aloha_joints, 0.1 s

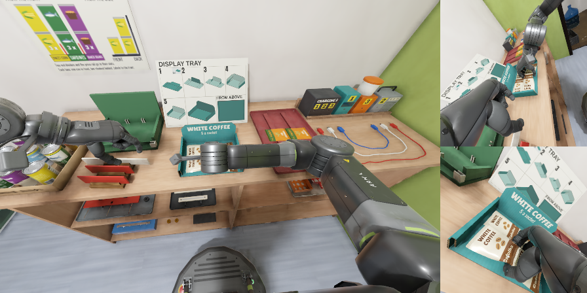R joints 75 20 -85 115 31 -97 89, 451 1 22, 8 0 -100, 100 -1 8, 42, tips 16 18 124, 21 75 126, 4 74 125, -13 70 122, -28 71 109. L joints 77 79 -59 123 108 -59 -18, 390 230 166, 8 -13 -99, -49 86 -16, 29, tips 15 -16 124, 15 -77 125, 7 -44 74, -10 -41 66, -22 -39 60. Torso joints 258. Base. Head -5 44. Camera 108 -5 495, 67 -6 -74, -9 -100 1
[1.339, 1.377, -1.028, 2.151, 1.886, -1.037, -0.316, 0.30, 0.015, -0.016, 0.124, 0.015, -0.077, 0.125, 0.007, -0.044, 0.074, -0.010, -0.041, 0.066, -0.022, -0.039, 0.060, 1.305, 0.347, -1.485, 2.006, 0.536, -1.693, 1.551, 0.44, 0.016, 0.018, 0.124, 0.021, 0.075, 0.126, 0.004, 0.074, 0.125, -0.013, 0.070, 0.122, -0.028, 0.071, 0.109, 0.258, 0.000, 0.000, 0.000, -0.086, 0.767]

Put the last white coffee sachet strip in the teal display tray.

[1.339, 1.377, -1.028, 2.151, 1.886, -1.037, -0.316, 0.30, 0.015, -0.016, 0.124, 0.015, -0.077, 0.125, 0.007, -0.044, 0.074, -0.010, -0.041, 0.065, -0.021, -0.039, 0.060, 1.305, 0.346, -1.494, 2.013, 0.516, -1.697, 1.558, 0.42, 0.015, 0.019, 0.124, 0.021, 0.075, 0.126, 0.004, 0.074, 0.125, -0.013, 0.070, 0.121, -0.028, 0.071, 0.109, 0.258, 0.000, 0.000, 0.000, -0.086, 0.767]
